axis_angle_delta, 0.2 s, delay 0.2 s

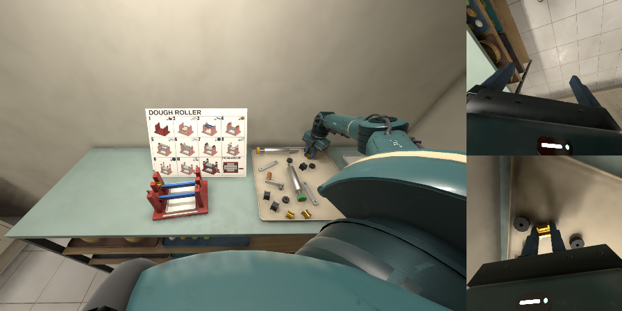R 398 -676 18, 0 0 -100, -100 3 0, 22. L 275 419 253, 0 0 -100, -50 87 0, 110. Base. Head -31 43. Camera 100 -43 564, 62 -38 -69, -52 -86 0

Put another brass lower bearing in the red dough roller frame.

right position: 0.2 1.5 6.3; rotation: -0.07 -0.02 1.00 1.6; gripper: 0.0
left position: 0.0 0.0 0.0
base: 0.0 0.0 0.0
